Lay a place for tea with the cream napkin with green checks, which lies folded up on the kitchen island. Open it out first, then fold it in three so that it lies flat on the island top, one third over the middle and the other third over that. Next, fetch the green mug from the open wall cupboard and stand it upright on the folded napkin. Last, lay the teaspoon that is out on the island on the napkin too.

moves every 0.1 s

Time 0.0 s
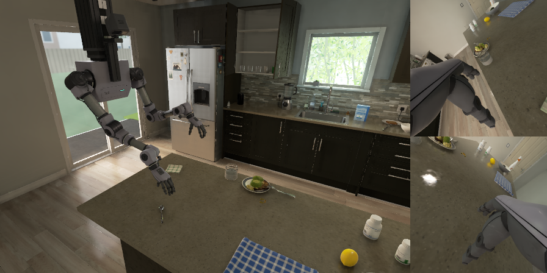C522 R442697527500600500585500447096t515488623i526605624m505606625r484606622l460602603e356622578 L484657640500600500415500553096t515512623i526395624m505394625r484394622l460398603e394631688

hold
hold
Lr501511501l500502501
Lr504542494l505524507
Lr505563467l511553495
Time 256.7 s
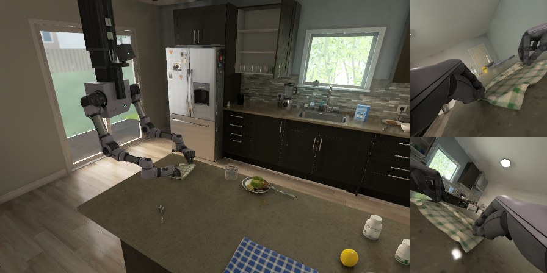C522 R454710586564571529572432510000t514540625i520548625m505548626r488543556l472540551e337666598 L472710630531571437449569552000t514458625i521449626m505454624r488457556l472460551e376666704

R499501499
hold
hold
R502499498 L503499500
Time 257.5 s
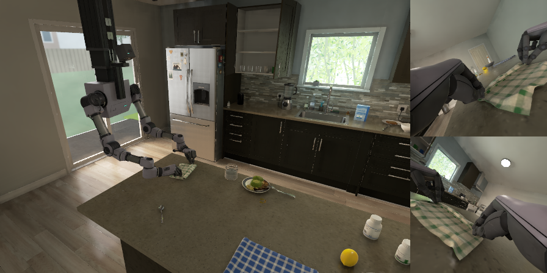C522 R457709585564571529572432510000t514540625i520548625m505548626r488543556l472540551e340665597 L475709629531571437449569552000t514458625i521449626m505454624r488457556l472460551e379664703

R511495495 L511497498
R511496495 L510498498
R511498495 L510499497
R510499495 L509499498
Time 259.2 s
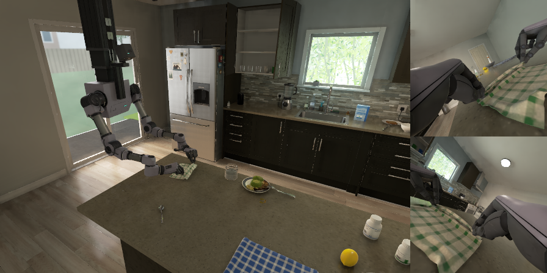C522 R460704584564572529572432510000t514540625i520548625m505548626r488543556l472540551e342663597 L477707628531571437449568552000t514458625i521449626m505454624r488457556l472460551e381663702

hold
hold
R501499500t505534484m500485490 L501499499m500511493
Rt504524490i499491496m500492494r500499502l500499502 Lt503479490i499511495m500504496r500501502l500500502
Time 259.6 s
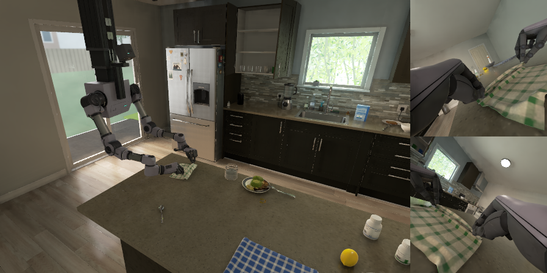C522 R460704584564572529572432510000t514540625i520548625m505548626r488543556l472540551e342663597 L477707628531571437449568552000t514458625i521449626m505454624r488457556l472460551e381663702

R502498500t502505496i501506500m500507498r500499505l500499504 L502498499t501498497i500496500m500490501r500501505l501502505
Rt501491499i501514501m500515499r500500507l501497506 L501498499t501511500i501489500m500486501r500503509l501502506
R499498500t501488499i501515500m500515500r500500507l501498506 L499498500t500514501i501487500m500483502l500501505
R496498500t500487501i501512500m500512501r500499505l500499505 L497498502t500514501i501488499m500486501r500501505l500500504
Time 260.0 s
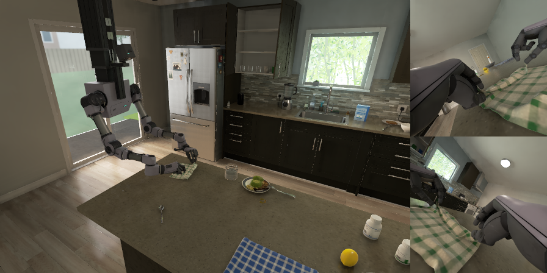C522 R461704584564571529572431510011t515534624i522561626m505561625r488542563l473537557e343663597 L478706628531571437449569552011t515466624i522439626m505441625r489460564l473462557e381663701

R494498499t500494500i500504499m500504500r500498503 L496499504t500505500i501495499m500493500
R495498499t500499500 L496499504i500500499m500499500
R495499499i500499500m500499500 L496499504i500502500m500502500
R493500500 L495500505
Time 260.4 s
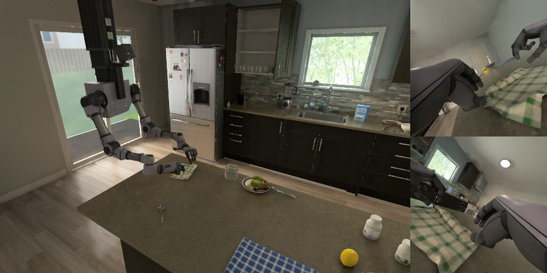C522 R458703584564571529572432510021t515529624i522565625m505565625r489540566l473538560e340664597 L476706630531571437449568552021t515471624i522435625m505435625r489460566l473462560e379665702

R493500499 L495500505
R493500499 L495500505
R495496499 L497496504
R496493499 L498492503
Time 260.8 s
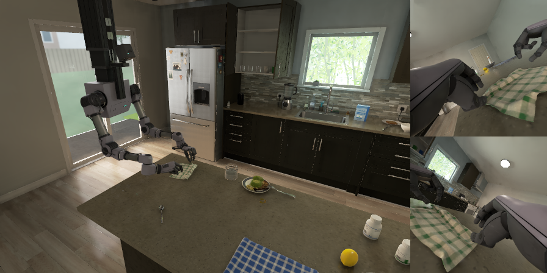C522 R455702583564571529572432510020t515529624i522565625m505565625r489540566l473538560e337666597 L474705632531571437449568552021t515471624i522436625m505436625r489460566l473462560e376666704

R498489500 L499489501
R499487500 L499487500
R500489500 L500489500
R501492500 L500492500
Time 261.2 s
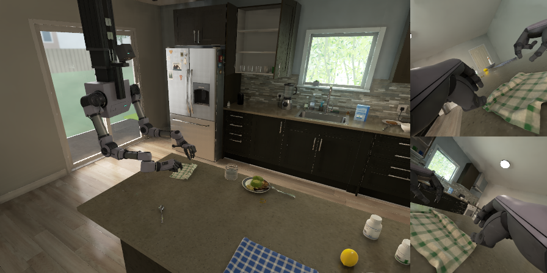C522 R455697583563572529572432510020t515529624i522565625m505565625r489540566l473538560e335666598 L474700632531571437449568552021t515471624i522436625m505436625r489460566l473462560e374667703

R501496500 L500496500
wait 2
R500500500
R500500501 B500499500
R500500503500501499500 B500497501
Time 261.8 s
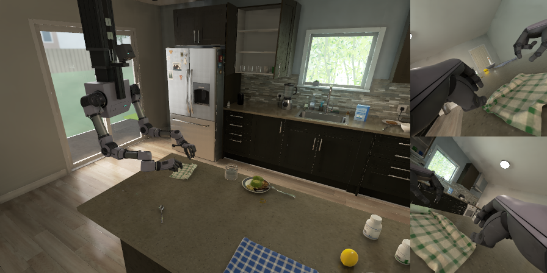C522 R455696583564571529572431510020t515529624i522565625m505565625r489540566l473538560e335667598 L474699632531571437449568552021t515471624i522436625m505436625r489460566l473462560e373667703

R501500504 B500494502
R501500505 B500491503
R502500506 B500489503
R502500508500501501500 B500488503
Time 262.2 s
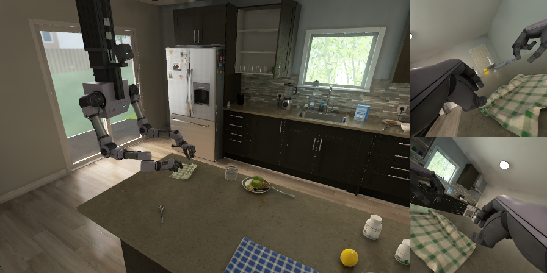C522 R455697583564571529572431510020t515529624i522565625m505565625r489540566l473538560e335667597 L473699629532571437449569552021t515471624i522436625m505436625r489460566l473462560e372667700

R502500510 B500487504
R501500510500501500500 B501486505
R502500509 B501485505
R502500509500501500500 B500484505
